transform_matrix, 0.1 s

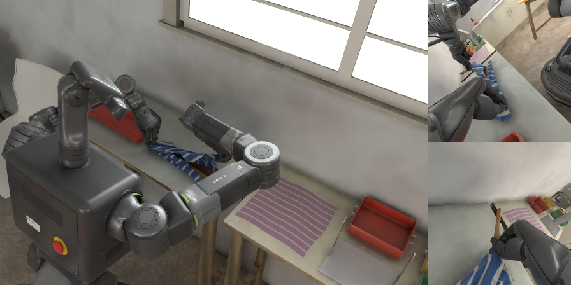R 543 -101 854, 6 8 -100, 58 -81 -3, 0, tips 34 57 117, 17 56 124, 5 37 116, -10 43 56, -22 42 51. L 473 176 829, 0 -8 -100, 10 99 -7, 0, tips 13 -44 124, 25 -50 126, 7 -54 127, -10 -43 56, -22 -42 51. Base. Camera -319 -608 1757, 65 41 -64, 58 -81 7
right matrix: 0.810 0.583 0.061 0.543 0.579 -0.812 0.076 -0.101 0.094 -0.026 -0.995 0.854; gripper: 0.000; thumb: 0.034 0.057 0.117; index: 0.017 0.056 0.124; middle: 0.005 0.037 0.116; ring: -0.010 0.043 0.056; little: -0.022 0.042 0.051
left matrix: -0.995 0.096 0.001 0.473 0.096 0.993 -0.075 0.176 -0.009 -0.075 -0.997 0.829; gripper: 0.000; thumb: 0.013 -0.044 0.124; index: 0.025 -0.050 0.126; middle: 0.007 -0.054 0.127; ring: -0.010 -0.043 0.056; little: -0.022 -0.042 0.051
base: 0.000 0.000 0.000

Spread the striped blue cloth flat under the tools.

right matrix: 0.834 0.548 0.065 0.545 0.544 -0.836 0.072 -0.105 0.094 -0.025 -0.995 0.855; thumb: 0.022 0.079 0.103; index: 0.020 0.039 0.117; middle: 0.005 0.037 0.117; ring: -0.011 0.042 0.056; little: -0.021 0.042 0.051
left matrix: -0.995 0.098 -0.002 0.468 0.098 0.993 -0.067 0.182 -0.005 -0.067 -0.998 0.829; thumb: 0.020 -0.083 0.101; index: 0.017 -0.029 0.115; middle: 0.004 -0.030 0.112; ring: -0.010 -0.042 0.056
